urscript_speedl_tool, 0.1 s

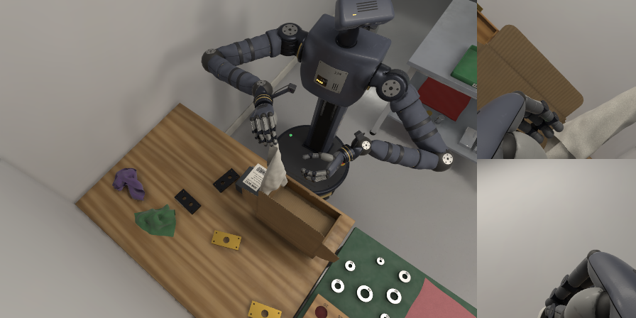R 68 860 486, 20 35 -92, -24 -89 -39, 0, tips 13 42 125, 18 50 125, 4 48 126, -13 47 121, -27 49 110. L 193 1054 496, -98 9 17, 17 0 98, 40, tips 15 -19 124, 21 -74 126, 4 -74 125, -12 -74 122, -28 -77 109. Base. Camera 1386, -4 89 44, 100 5 0

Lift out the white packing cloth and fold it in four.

speedl(in_tool([-0.003, 0.002, -0.003, -0.02, 0.17, -0.41]), a=5) # right
rq_move(255) # right
set_thumb([0.000, 0.000, 0.000]) # right
set_index([0.000, 0.000, 0.000]) # right
set_middle([0.000, 0.000, 0.000]) # right
set_ring([0.000, 0.000, 0.000]) # right
set_little([0.000, 0.000, 0.000]) # right
speedl(in_tool([0.000, 0.000, 0.000, 0.00, 0.00, 0.00]), a=5) # left
rq_move(149) # left
set_thumb([0.000, 0.000, 0.000]) # left
set_index([0.000, 0.000, 0.000]) # left
set_middle([0.000, 0.000, 0.000]) # left
set_ring([0.000, 0.000, 0.000]) # left
set_little([0.000, 0.000, 0.000]) # left
set_base([0.000, 0.000, 0.00])
